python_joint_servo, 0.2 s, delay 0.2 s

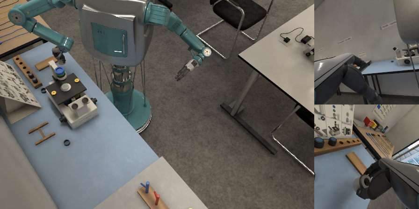R joints 53 64 -126 132 36 -94 -155, 106 -372 94, 0 1 -100, -39 -92 0, 40, tips 15 17 124, 22 73 125, 4 73 126. L joints -46 4 59 82 124 -94 -88, 45 399 150, 46 -58 -67, -83 -1 -55, 96, tips 15 12 123, 21 -106 124, 4 -106 125. Torso joints 420. Base. Camera 1142 481 1471, -54 -10 -84, -26 96 6
right.servo_j([0.933, 1.112, -2.195, 2.308, 0.636, -1.637, -2.711])
right.gripper.move(0.040)
right.move_thumb(0.015, 0.017, 0.124)
right.move_index(0.022, 0.073, 0.125)
right.move_middle(0.004, 0.073, 0.126)
left.servo_j([-0.811, 0.069, 1.032, 1.436, 2.158, -1.637, -1.527])
left.gripper.move(0.096)
left.move_thumb(0.015, 0.012, 0.123)
left.move_index(0.021, -0.106, 0.124)
left.move_middle(0.004, -0.106, 0.125)
torso.move(0.420)
base.move(0.000, 0.000, 0.000)

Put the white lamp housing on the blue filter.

right.servo_j([1.107, 1.217, -1.990, 2.413, 1.050, -1.730, -2.634])
right.gripper.move(0.025)
right.move_thumb(0.016, 0.034, 0.122)
right.move_index(0.021, 0.063, 0.123)
right.move_middle(0.004, 0.066, 0.124)
